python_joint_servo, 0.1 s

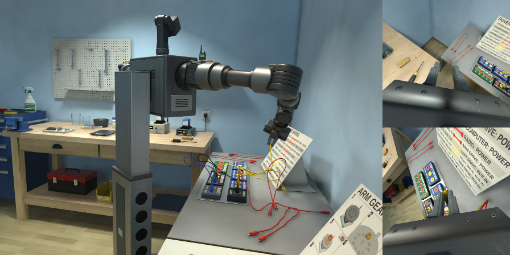R joints 81 84 -99 119 -39 7 -79, 439 -388 233, 35 52 -78, 43 -83 -36, 10. L joints 124 81 -105 137 -61 -7 -57, 473 366 426, 65 -29 -71, -42 -91 0, 32. Torso joints 875. Base. Camera -670 -1163 513, 61 78 -16, 79 -61 3
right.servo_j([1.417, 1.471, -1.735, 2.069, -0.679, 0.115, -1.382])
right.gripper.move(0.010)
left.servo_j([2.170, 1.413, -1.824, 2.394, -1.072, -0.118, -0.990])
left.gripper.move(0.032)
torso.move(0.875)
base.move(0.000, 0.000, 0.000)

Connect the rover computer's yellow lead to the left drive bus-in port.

right.servo_j([1.578, 1.221, -1.737, 2.063, -0.905, 0.169, -0.779])
right.gripper.move(0.000)
left.servo_j([2.173, 1.415, -1.823, 2.392, -1.074, -0.113, -0.993])
torso.move(0.874)
